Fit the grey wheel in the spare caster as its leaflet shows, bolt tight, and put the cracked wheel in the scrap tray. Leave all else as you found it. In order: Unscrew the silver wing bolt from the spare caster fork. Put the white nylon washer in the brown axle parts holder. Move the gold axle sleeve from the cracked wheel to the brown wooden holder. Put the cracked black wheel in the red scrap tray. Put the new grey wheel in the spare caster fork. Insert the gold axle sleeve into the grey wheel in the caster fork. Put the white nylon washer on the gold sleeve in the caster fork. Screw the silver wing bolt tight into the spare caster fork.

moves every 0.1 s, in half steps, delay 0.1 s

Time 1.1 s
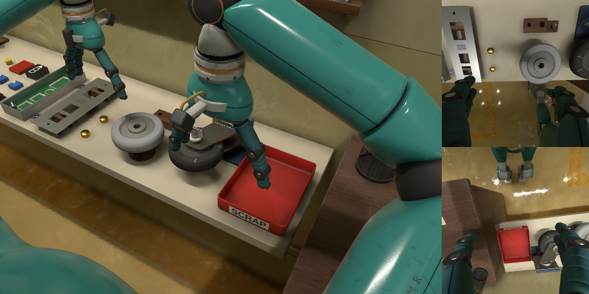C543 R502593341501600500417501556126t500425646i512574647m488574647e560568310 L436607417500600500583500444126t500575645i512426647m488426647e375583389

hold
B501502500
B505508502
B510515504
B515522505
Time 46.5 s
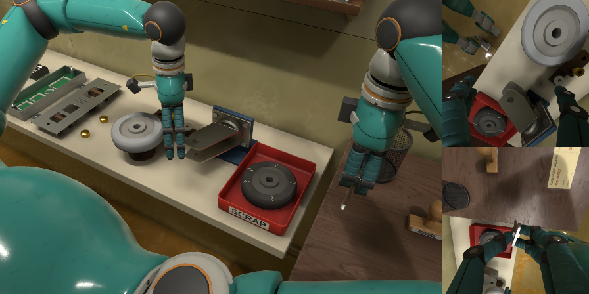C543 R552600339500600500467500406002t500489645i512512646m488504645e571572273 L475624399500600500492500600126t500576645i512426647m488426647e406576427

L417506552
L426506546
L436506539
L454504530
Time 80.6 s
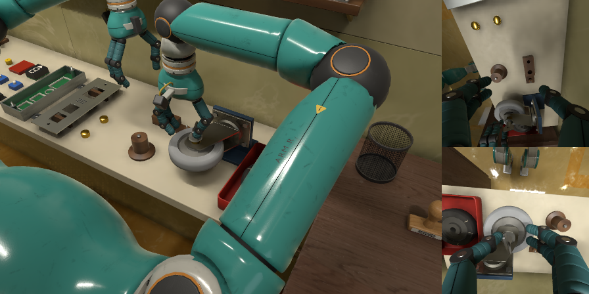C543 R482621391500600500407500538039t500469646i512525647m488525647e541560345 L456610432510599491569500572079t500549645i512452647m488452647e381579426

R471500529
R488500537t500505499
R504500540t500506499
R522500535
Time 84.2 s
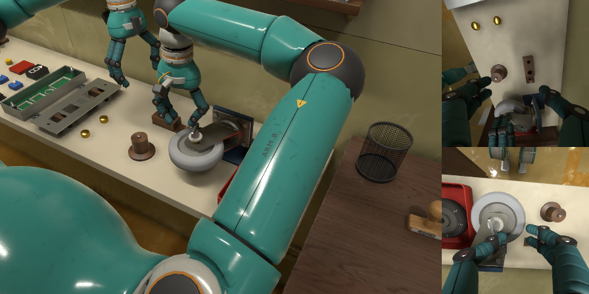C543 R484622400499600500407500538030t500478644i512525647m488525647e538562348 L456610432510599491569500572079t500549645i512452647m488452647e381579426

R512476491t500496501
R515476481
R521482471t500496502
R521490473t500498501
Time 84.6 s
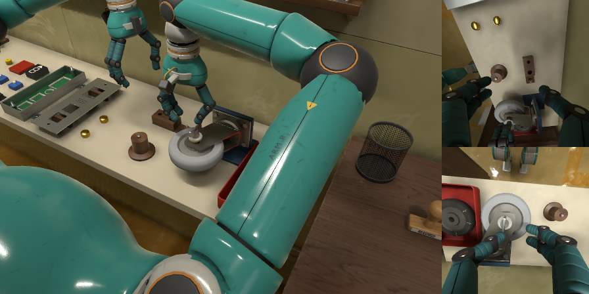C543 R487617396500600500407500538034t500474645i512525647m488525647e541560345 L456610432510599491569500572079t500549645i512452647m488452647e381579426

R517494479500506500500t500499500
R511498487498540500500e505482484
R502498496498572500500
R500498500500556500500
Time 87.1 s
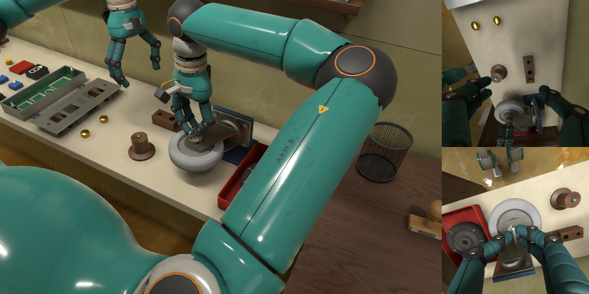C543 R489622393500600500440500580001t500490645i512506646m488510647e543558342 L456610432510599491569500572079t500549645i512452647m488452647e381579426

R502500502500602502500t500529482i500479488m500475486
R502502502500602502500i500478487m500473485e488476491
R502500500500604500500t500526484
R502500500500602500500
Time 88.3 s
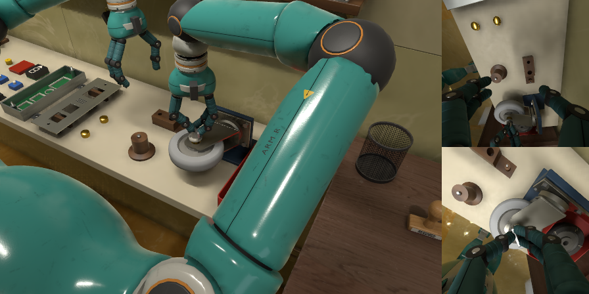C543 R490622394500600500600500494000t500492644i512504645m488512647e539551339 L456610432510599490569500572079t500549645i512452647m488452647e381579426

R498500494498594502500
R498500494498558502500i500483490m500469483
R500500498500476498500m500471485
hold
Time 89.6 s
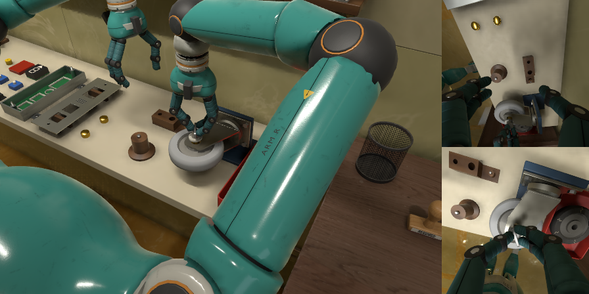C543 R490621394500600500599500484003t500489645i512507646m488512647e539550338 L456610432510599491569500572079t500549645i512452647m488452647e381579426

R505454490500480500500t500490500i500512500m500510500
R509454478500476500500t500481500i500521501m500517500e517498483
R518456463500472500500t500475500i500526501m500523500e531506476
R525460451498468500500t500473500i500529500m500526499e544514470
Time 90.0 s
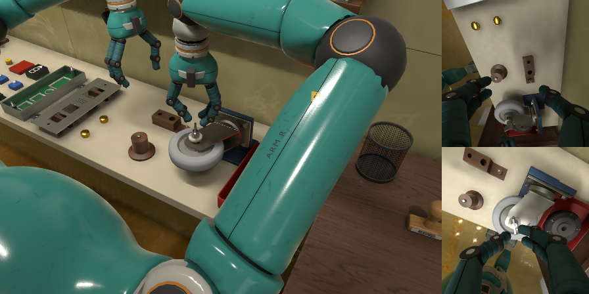C543 R491612391500600501600500500028t500477645i512520646m488524647e543549334 L456610432510599491569500572079t500549645i512452647m488452647e381579426

R527460445498466500500t500472500i500530500m500528499e544514468
R527462445500466500500t500475500i500530500m500528500
R525464449500470500500t500471500i500527500m500528500
R522468453500472500500t500478500i500523500m500520500
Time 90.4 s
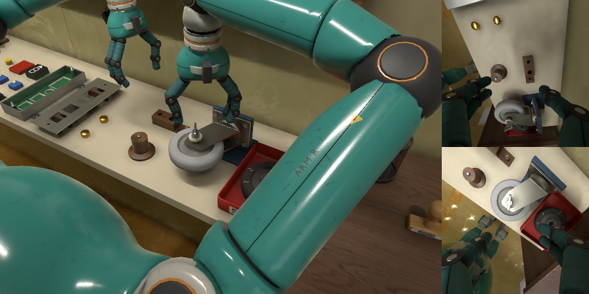C543 R497603379499600501597501525095t500444646i512556647m488557647e551551326 L456610432510599491569500572079t500549645i512452647m488452647e381579426

R518474463498478498500t500485499i500514499m500512499
R511484475498486498500
R505492488
R500498498500498500500m500501500
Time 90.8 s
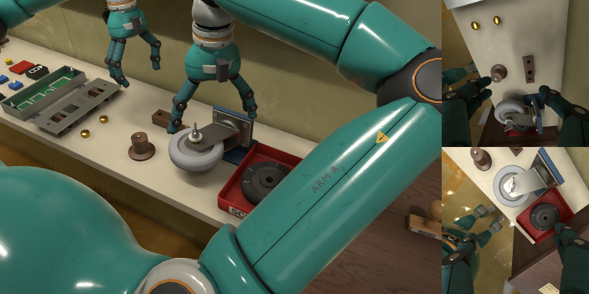C543 R500598372500600500593500538126t500425645i512573647m488573647e554551321 L456610432510599491569500572079t500549645i512452647m488452647e381579426

R500500500
R500500500
Rt500501500
hold
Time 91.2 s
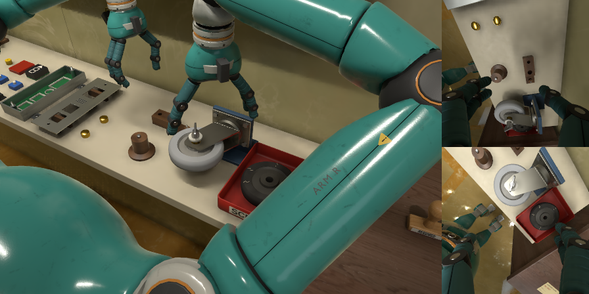C543 R500598372500600501592500538126t500424645i512574647m488574647e554551321 L456610432510599491569500572079t500549645i512452647m488452647e381579426

hold
hold
hold
hold
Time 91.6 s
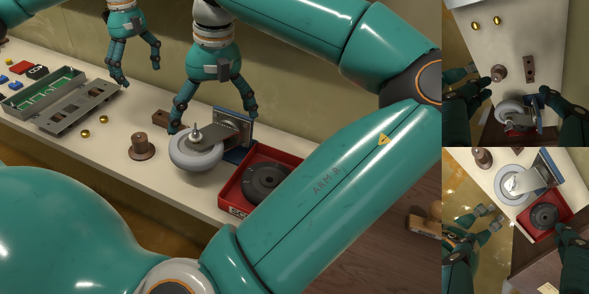C543 R500598372500600500592500538126t500425645i512574647m488574647e554551321 L456610432510599491569500572079t500549645i512452647m488452647e381579426

done
